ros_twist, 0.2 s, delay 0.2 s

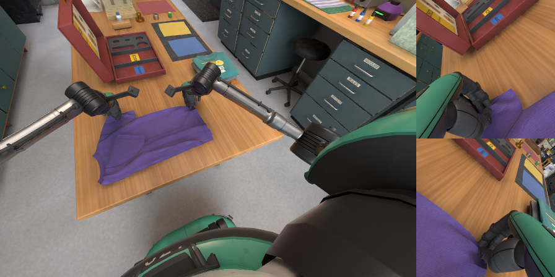R 564 -189 15, 0 0 -100, 100 2 0, 0, tips 16 46 122, 21 58 126, 4 54 124, -12 50 122, -28 52 109. L 610 74 13, 5 0 -100, -100 -1 -5, 0, tips 16 -46 118, 20 -59 123, 4 -62 122, -13 -65 122, -27 -66 109. Base. Head -25 50. Camera 129 -33 484, 47 -28 -84, -42 -90 6

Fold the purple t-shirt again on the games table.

right_twist: {linear: {x: 0.000, y: 0.000, z: 0.000}, angular: {x: 0.00, y: 0.00, z: 0.00}}
right_gripper: {position: 0.000}
right_thumb: {thumb_x: 0.000, thumb_y: 0.000, thumb_z: 0.000}
right_index: {index_x: 0.000, index_y: 0.000, index_z: 0.000}
right_middle: {middle_x: 0.000, middle_y: 0.000, middle_z: 0.000}
right_ring: {ring_x: 0.000, ring_y: 0.000, ring_z: 0.000}
right_little: {little_x: 0.000, little_y: 0.000, little_z: 0.000}
left_twist: {linear: {x: -0.006, y: 0.001, z: 0.000}, angular: {x: 0.00, y: 0.00, z: 0.00}}
left_gripper: {position: 0.000}
left_thumb: {thumb_x: -0.001, thumb_y: 0.004, thumb_z: 0.008}
left_index: {index_x: 0.001, index_y: 0.000, index_z: 0.006}
left_middle: {middle_x: 0.000, middle_y: 0.000, middle_z: 0.000}
left_ring: {ring_x: 0.000, ring_y: 0.009, ring_z: 0.000}
left_little: {little_x: 0.000, little_y: 0.018, little_z: 0.000}
cmd_vel: {linear: {x: 0.000, y: 0.000}, angular: {z: 0.00}}
head: {pan: 0.00, tilt: 0.00}
